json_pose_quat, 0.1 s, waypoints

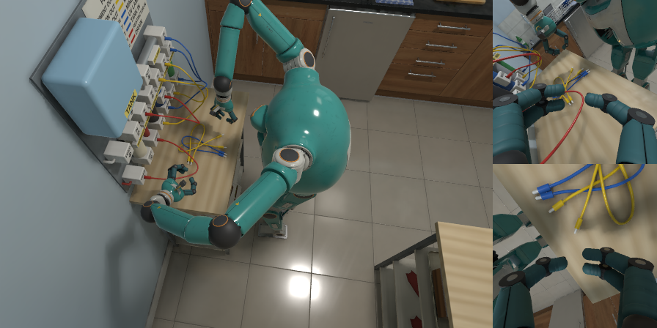R 322 -91 965, 3 -1 -100, 89 -45 3, 19, tips 0 -18 129, 12 18 131, -12 18 131. L 395 242 1039, -25 -87 -43, -68 48 -56, 26, tips 0 22 129, 12 -21 130, -12 -21 130. Base. Camera 94 749 2109, 7 -48 -88, -99 -15 0
{"right": {"position": [0.322, -0.091, 0.965], "rotation": [0.012, 0.853, 0.522, 0.010], "gripper": 0.019, "thumb": [0.000, -0.018, 0.129], "index": [0.012, 0.018, 0.131], "middle": [-0.012, 0.018, 0.131]}, "left": {"position": [0.395, 0.242, 1.039], "rotation": [0.299, 0.259, -0.806, 0.441], "gripper": 0.026, "thumb": [0.000, 0.022, 0.129], "index": [0.012, -0.021, 0.130], "middle": [-0.012, -0.021, 0.130]}, "base": [0.000, 0.000, 0.000]}

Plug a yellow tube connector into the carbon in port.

{"right": {"position": [0.331, -0.079, 0.939], "rotation": [0.014, 0.886, 0.464, 0.010], "thumb": [0.000, -0.018, 0.130], "index": [0.012, 0.017, 0.131], "middle": [-0.012, 0.017, 0.131]}, "left": {"position": [0.380, 0.230, 1.039], "rotation": [0.336, 0.294, -0.766, 0.463], "middle": [-0.012, -0.022, 0.131]}}
